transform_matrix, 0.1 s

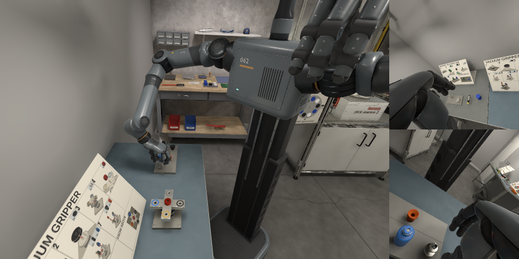R 371 -299 85, 0 1 -100, -65 76 0, 40, tips 17 19 123, 26 75 125, 6 75 125, -13 40 67. L 435 256 659, 0 0 -100, -100 0 0, 96, tips 17 13 122, 29 -106 123, 6 -107 125, -18 -107 121. Base. Camera 743 333 700, -59 -62 -51, -74 67 4
right matrix: -0.763 -0.646 0.002 0.371 -0.646 0.763 0.007 -0.299 -0.006 0.004 -1.000 0.085; gripper: 0.040; thumb: 0.017 0.019 0.123; index: 0.026 0.075 0.125; middle: 0.006 0.075 0.125; ring: -0.013 0.040 0.067
left matrix: -0.001 -1.000 0.000 0.435 -1.000 0.001 0.000 0.256 0.000 0.000 -1.000 0.659; gripper: 0.096; thumb: 0.017 0.013 0.122; index: 0.029 -0.106 0.123; middle: 0.006 -0.107 0.125; ring: -0.018 -0.107 0.121
base: 0.000 0.000 0.000

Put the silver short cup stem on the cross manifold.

right matrix: -0.712 -0.702 -0.005 0.365 -0.702 0.712 0.001 -0.315 0.003 0.004 -1.000 0.075; thumb: 0.016 0.018 0.123
left matrix: -0.001 -1.000 0.000 0.435 -1.000 0.001 0.000 0.257 0.000 0.000 -1.000 0.659
